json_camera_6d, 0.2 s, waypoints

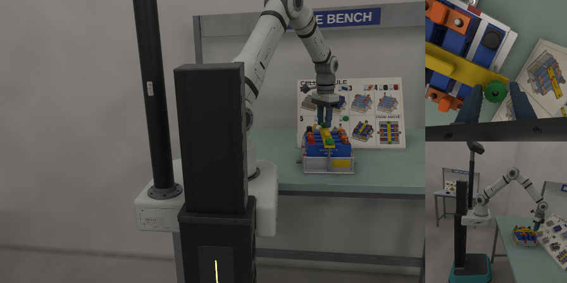R 436 -72 1451, 6 95 31, -35 -27 90, 38. Base. Camera 532, -6 -95 -31
{"arm": {"position": [0.436, -0.072, 1.451], "rotation": [-0.935, 0.160, -0.317, -0.350, -0.269, 0.898], "gripper": 0.038}, "base": [0.000, 0.000, 0.000]}

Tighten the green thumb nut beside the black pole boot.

{"arm": {"position": [0.436, -0.072, 1.450], "rotation": [-0.844, 0.212, -0.493, -0.533, -0.230, 0.814], "gripper": 0.000}, "base": [0.000, 0.000, 0.000]}
